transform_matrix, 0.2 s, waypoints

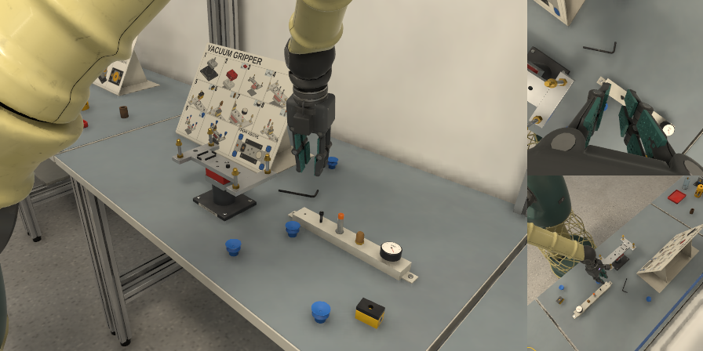R 693 -325 159, 18 1 -98, 6 -100 0, 26. Camera -62 -647 576, 76 44 -48, 50 -87 -1
matrix: 0.981 0.056 0.184 0.693 0.055 -0.998 0.012 -0.325 0.184 -0.002 -0.983 0.159; gripper: 0.026

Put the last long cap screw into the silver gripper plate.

matrix: 0.919 0.345 0.191 0.697 0.338 -0.939 0.070 -0.343 0.203 0.001 -0.979 0.134
